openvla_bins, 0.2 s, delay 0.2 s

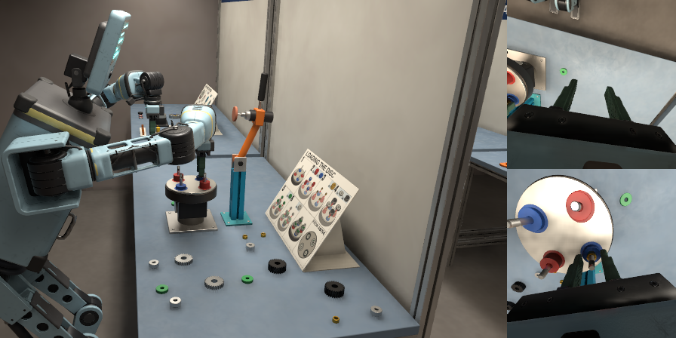R -192 6 1611, -6 94 32, -27 -33 91, 33. L -401 -140 1760, -6 94 32, -27 -33 91, 52. Base. Camera 719, 6 -95 -32

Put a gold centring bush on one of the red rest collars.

134 119 103 128 128 128 76 128 128 128 128 128 128 120 128 128 128
